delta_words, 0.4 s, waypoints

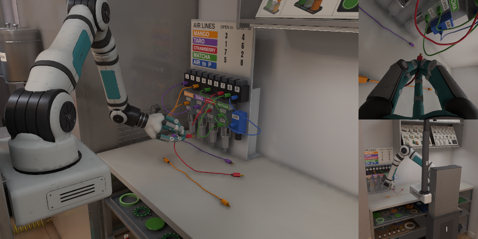R 7 459 1174, 91 41 11, 16 -11 -98, 7, tips 0 -12 148, 9 -3 147, 5 9 146, -6 10 148, -8 -3 146. Base. Camera 594, 0 32 95, 100 0 0

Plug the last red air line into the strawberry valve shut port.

R right 22 up 13 away 86 tipnear 9 ccw 20 tipright 9 close 6t500504498i496501498m498495497r504493496l505502498 B500500500
